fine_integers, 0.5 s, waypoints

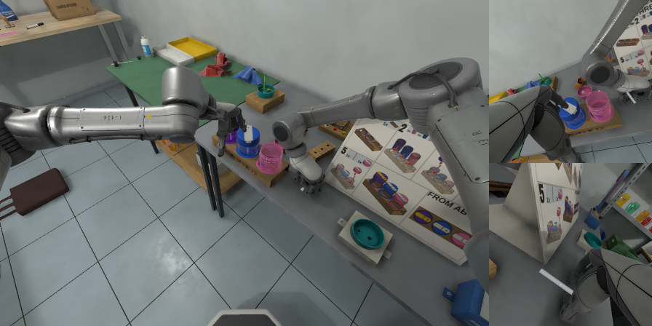R 553 -216 3, 0 0 -100, -74 -67 0, 11, tips 16 31 123, 18 70 123, 7 47 80, -11 44 71. L 594 29 186, -7 -14 -99, -87 49 0, 74, tips 9 10 133, 16 -112 134, 7 -47 80, -11 -43 71. Base. Camera 134 0 606, 66 0 -75, 0 -100 0
55328,-21616,348,-28722,12690,-63,1067,1649,3139,12252,1844,6951,12324,704,4700,8031,-1074,4369,7129,59430,2925,18643,15229,-25912,1234,7359,872,1026,13297,1643,-11192,13437,659,-4714,7993,-1081,-4346,7137,0,0,0

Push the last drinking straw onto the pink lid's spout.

55304,-21573,148,-28706,12685,-39,0,1824,4205,12259,1850,6201,12354,703,4702,8042,-1150,4367,7143,59452,2919,18630,15228,-25913,1229,7332,856,946,13313,1646,-11171,13400,662,-4720,7937,-1082,-4337,7085,-2,4,0
